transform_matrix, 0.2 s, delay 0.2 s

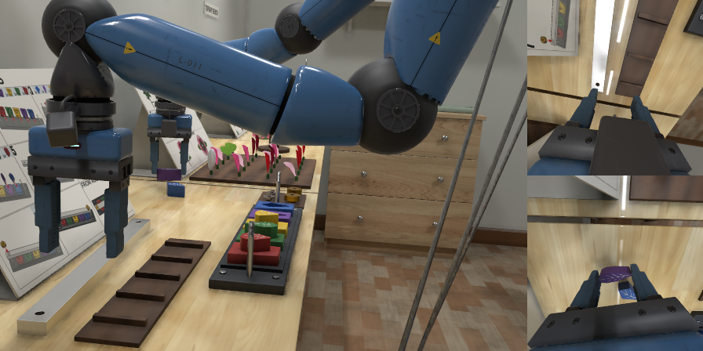R 622 -435 769, 0 0 -100, -98 -21 0, 54. L 521 263 817, 0 0 -100, -100 -3 0, 62. Camera 264 846 1016, 11 -98 -19, -99 -12 5
right matrix: 0.210 -0.978 -0.001 0.622 -0.978 -0.210 -0.001 -0.435 0.001 0.002 -1.000 0.769; gripper: 0.054
left matrix: 0.032 -0.999 0.003 0.521 -0.999 -0.032 0.003 0.263 -0.003 -0.003 -1.000 0.817; gripper: 0.062

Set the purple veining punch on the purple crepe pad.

right matrix: 0.209 -0.978 -0.002 0.621 -0.978 -0.209 0.000 -0.435 0.000 0.002 -1.000 0.782; gripper: 0.050
left matrix: 0.032 -0.999 0.004 0.521 -0.999 -0.032 0.003 0.263 -0.002 -0.004 -1.000 0.830
